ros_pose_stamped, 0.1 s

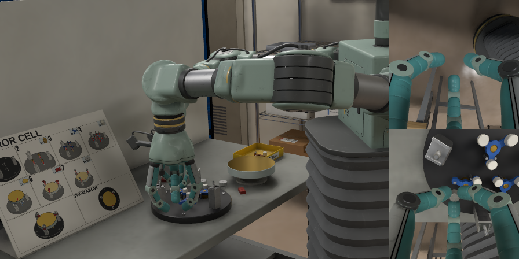R 540 -140 95, 0 0 -100, -95 -31 0, 10, tips 0 -13 146, 12 7 146, -11 7 146. L 534 264 210, 0 0 -100, 0 -100 0, 29, tips 0 23 146, 20 -11 147, -19 -11 147. Base. Camera 491 1294 647, 0 -96 -27, -100 2 -6
right_pose: {position: {x: 0.5397, y: -0.1403, z: 0.0947}, orientation: {x: -0.809, y: 0.587, z: 0.000, w: 0.000}}
right_gripper: {position: 0.0102}
right_thumb: {thumb_x: 0.0000, thumb_y: -0.0126, thumb_z: 0.1462}
right_index: {index_x: 0.0115, index_y: 0.0069, index_z: 0.1459}
right_middle: {middle_x: -0.0114, middle_y: 0.0067, middle_z: 0.1462}
left_pose: {position: {x: 0.5338, y: 0.2639, z: 0.2103}, orientation: {x: 1.000, y: 0.000, z: -0.001, w: 0.002}}
left_gripper: {position: 0.0293}
left_thumb: {thumb_x: 0.0000, thumb_y: 0.0230, thumb_z: 0.1463}
left_index: {index_x: 0.0196, index_y: -0.0111, index_z: 0.1468}
left_middle: {middle_x: -0.0193, middle_y: -0.0113, middle_z: 0.1467}
base: {forward: 0.0000, left: 0.0000, turn_left: 0.000}

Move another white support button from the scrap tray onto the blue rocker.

right_pose: {position: {x: 0.5395, y: -0.1400, z: 0.0814}, orientation: {x: -0.809, y: 0.587, z: 0.000, w: -0.001}}
right_gripper: {position: 0.0000}
right_thumb: {thumb_x: 0.0000, thumb_y: -0.0105, thumb_z: 0.1453}
right_index: {index_x: 0.0071, index_y: 0.0046, index_z: 0.1437}
right_middle: {middle_x: -0.0070, middle_y: 0.0041, middle_z: 0.1440}
left_pose: {position: {x: 0.5338, y: 0.2640, z: 0.2104}, orientation: {x: 1.000, y: 0.000, z: -0.001, w: 0.002}}
left_gripper: {position: 0.0296}
left_thumb: {thumb_x: 0.0000, thumb_y: 0.0232, thumb_z: 0.1464}
left_index: {index_x: 0.0200, index_y: -0.0112, index_z: 0.1469}
left_middle: {middle_x: -0.0197, middle_y: -0.0114, middle_z: 0.1468}
base: {forward: -0.0001, left: -0.0001, turn_left: 0.000}
